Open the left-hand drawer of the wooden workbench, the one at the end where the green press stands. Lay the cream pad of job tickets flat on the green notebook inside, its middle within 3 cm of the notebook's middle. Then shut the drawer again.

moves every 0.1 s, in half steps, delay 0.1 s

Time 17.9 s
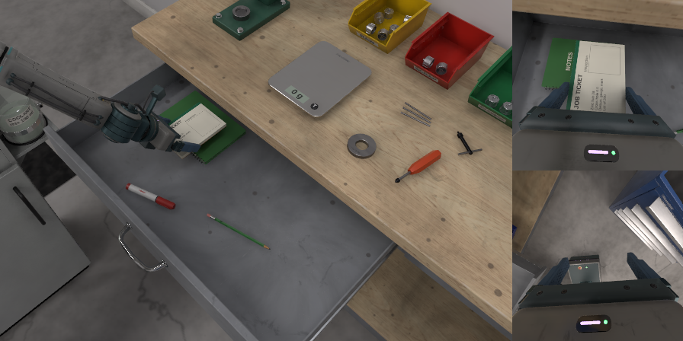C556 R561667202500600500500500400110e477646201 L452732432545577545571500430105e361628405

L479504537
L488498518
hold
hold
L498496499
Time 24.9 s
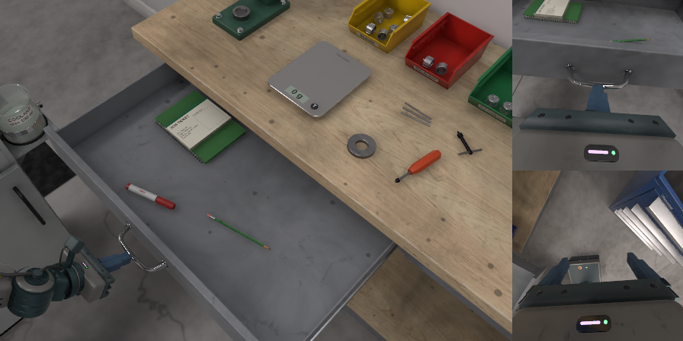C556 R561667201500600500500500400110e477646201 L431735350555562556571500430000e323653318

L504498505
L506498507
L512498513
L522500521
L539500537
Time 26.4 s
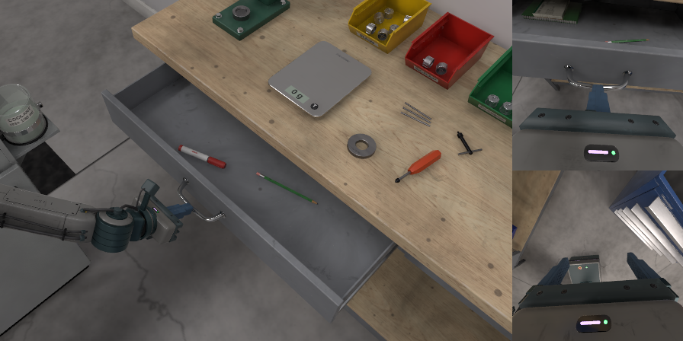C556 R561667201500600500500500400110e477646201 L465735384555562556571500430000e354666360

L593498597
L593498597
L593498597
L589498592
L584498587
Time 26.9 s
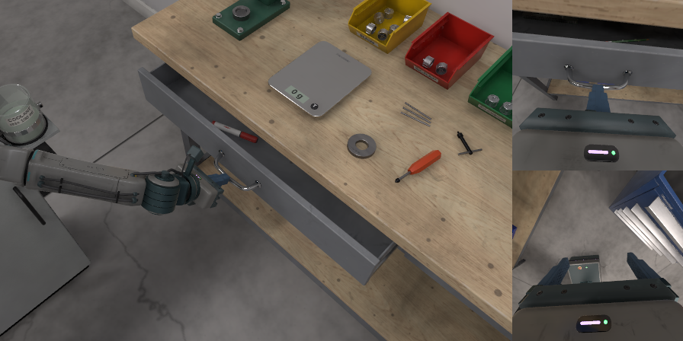C556 R561667201500600500500500400110e477646201 L486735405555562556571500430000e374667372

L572498576
L561498564
L546496548
L532496533
L520496519
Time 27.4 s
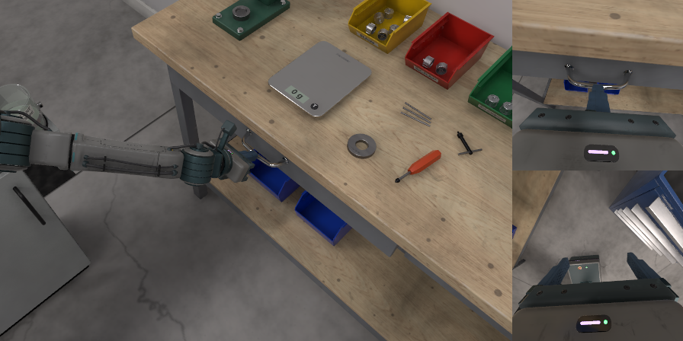C556 R561667201500600500500500400110e477646201 L500735419555562556571500430000e387667376

L511496511
hold
hold
hold
hold
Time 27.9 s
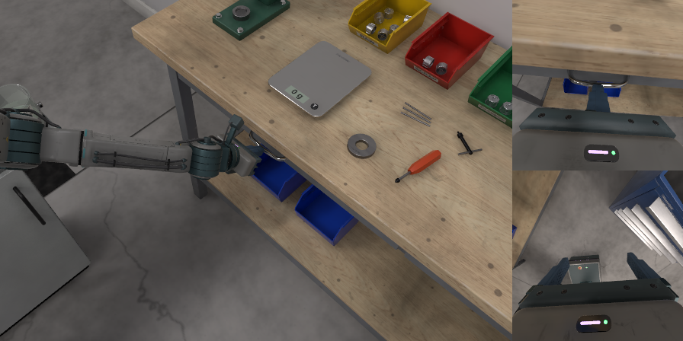C556 R561667202500600500500500400110e477646201 L502735421555562556571500430000e389667376

hold
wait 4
L489486489
L477474477502500499540
L457454458502500499540
L440438440500500500540
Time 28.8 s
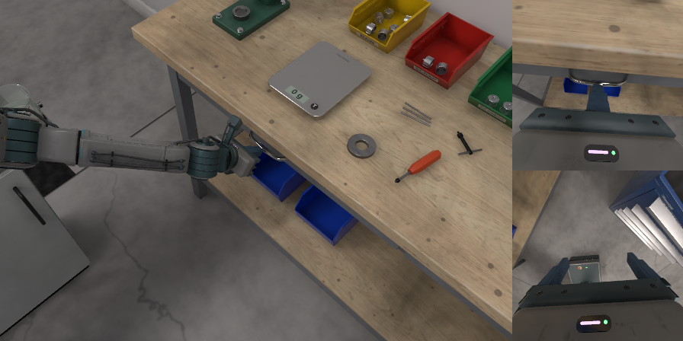C556 R561668202500600500500500400110e477646201 L500733419555562556571500430000e384666377

L426426427500500500540
L423424422499500498540
L432434432499500498540
L447448444500500500540
L468468465500500500530
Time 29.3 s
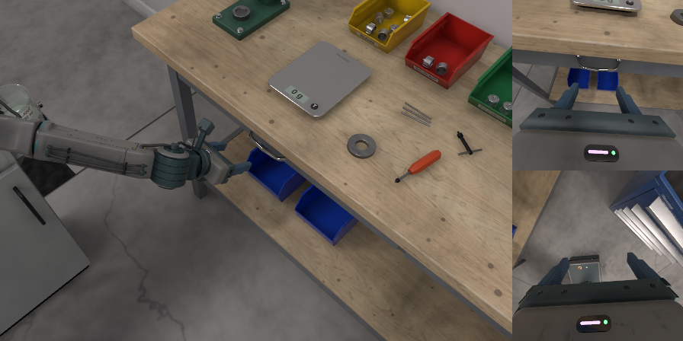C556 R561667201500600500500500400110e477646201 L487720406555561556571500430080e370660381

hold
hold
hold
L498496499
hold
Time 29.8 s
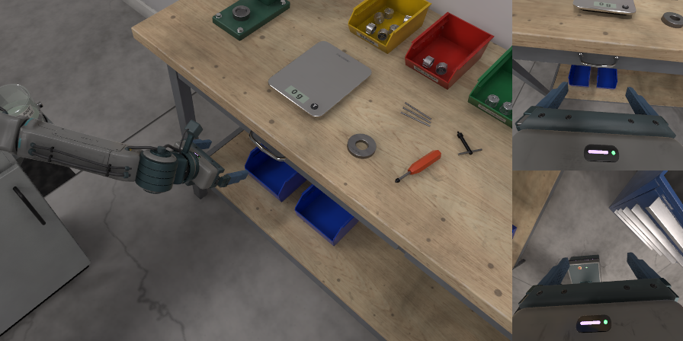C556 R561667201500600500500500400110e477646201 L483716402555562556571500430110e366658382

hold
hold
hold
hold
hold
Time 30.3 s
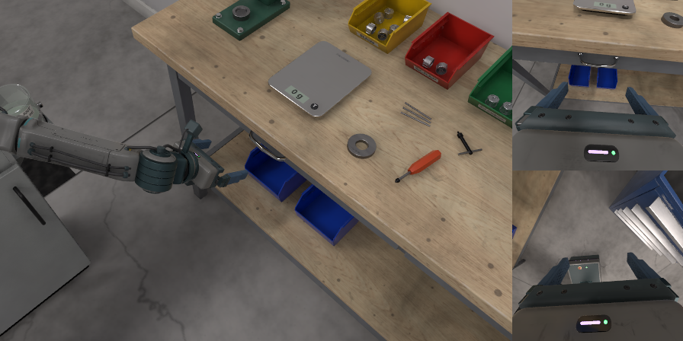C556 R561667202500600500500500400110e477646201 L483716402555562556571500430110e366658382

hold
hold
hold
hold
hold
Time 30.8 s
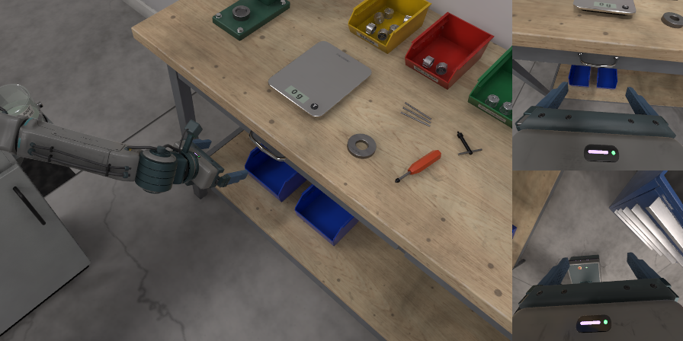C556 R561667202500600500500500400110e477646201 L483716402555562556571500430110e366658382

done
